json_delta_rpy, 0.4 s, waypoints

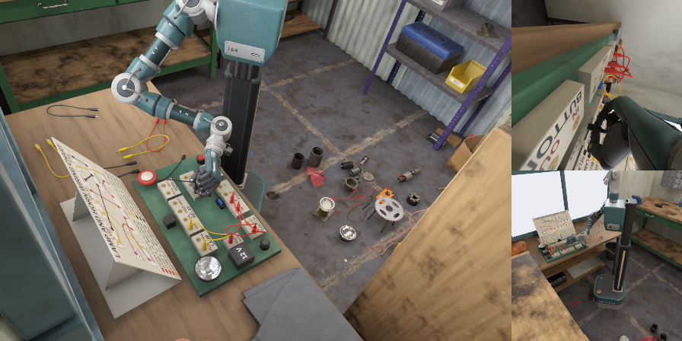R 491 -31 835, 63 -59 -50, 68 73 0, 0, tips 19 35 105, 19 56 107, 6 45 63, -10 43 56, -22 42 51. Base. Camera 1211 182 1791, -67 -3 -74, -19 97 14

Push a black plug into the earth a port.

{"arm": {"position": {"x": 0.3, "y": 0.4, "z": 1.3}, "rotation": {"roll": -0.1, "pitch": -0.1, "yaw": 0.0}, "thumb": {"thumb_x": 3.5, "thumb_y": 13.3, "thumb_z": -6.4}, "index": {"index_x": 1.7, "index_y": -12.9, "index_z": -7.7}, "middle": {"middle_x": 0.0, "middle_y": 0.0, "middle_z": -0.1}, "ring": {"ring_x": -0.4, "ring_y": -0.5, "ring_z": -0.4}, "little": {"little_x": 0.4, "little_y": 0.0, "little_z": 0.0}}}
